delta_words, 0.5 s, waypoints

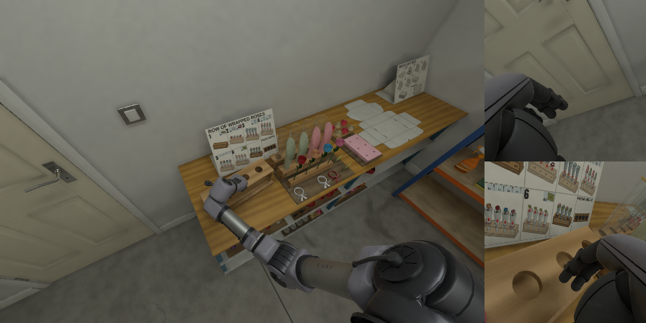R -36 779 438, -3 100 4, 51 -2 86, 66, tips 15 6 124, 24 87 125, 5 87 125, -11 40 66, -27 38 60. L -474 691 -131, 0 100 0, 74 0 -67, 96, tips 15 12 123, 26 -105 124, 5 -106 125, -16 -106 122, -40 -102 103. Base. Head -48 52. Camera 944, 0 79 61, 100 0 0

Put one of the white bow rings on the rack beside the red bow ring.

R right 198 down 7 away 7 cw 3 open 1t500500500i500500500m500500500r500500499l500500499 L right 0 tipaway 0 B500500500
